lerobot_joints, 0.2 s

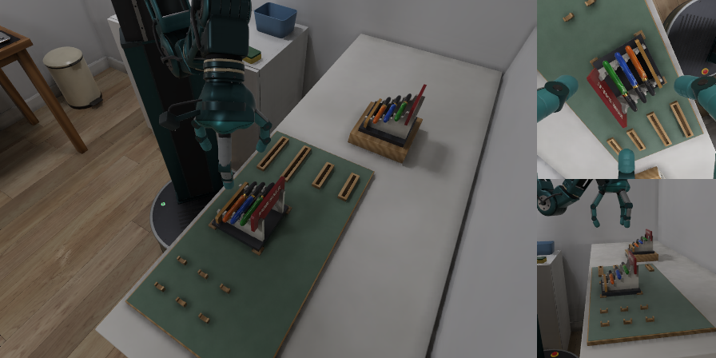R joints -15 26 110 -22 -101 -156, 518 73 1099, -1 -1 -100, -94 34 0, 101, tips 0 -59 153, 51 29 153, -51 29 153. Torso joints 825. Base. Camera 922 6 1526, -60 20 -77, 32 95 0
{"j1.pos": -14.8, "j2.pos": 25.6, "j3.pos": 110.4, "j4.pos": -22.3, "j5.pos": -100.9, "j6.pos": -156.5, "grip.pos": 69, "thumb_x.pos": 0.0, "thumb_y.pos": -59.5, "thumb_z.pos": 153.0, "index_x.pos": 50.8, "index_y.pos": 29.3, "index_z.pos": 153.0, "middle_x.pos": -50.9, "middle_y.pos": 29.4, "middle_z.pos": 152.6, "t1.pos": 824.7, "forward.pos": 0.0, "left.pos": 0.0, "turn_left.pos": 0.0}

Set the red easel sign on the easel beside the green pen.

{"j1.pos": -14.0, "j2.pos": 25.0, "j3.pos": 111.6, "j4.pos": -21.8, "j5.pos": -100.9, "j6.pos": -157.1, "grip.pos": 72, "thumb_x.pos": 0.0, "thumb_y.pos": -61.7, "thumb_z.pos": 152.9, "index_x.pos": 53.2, "index_y.pos": 30.4, "index_z.pos": 153.0, "middle_x.pos": -53.2, "middle_y.pos": 30.4, "middle_z.pos": 152.6, "t1.pos": 824.7, "forward.pos": 0.0, "left.pos": 0.0, "turn_left.pos": 0.0}
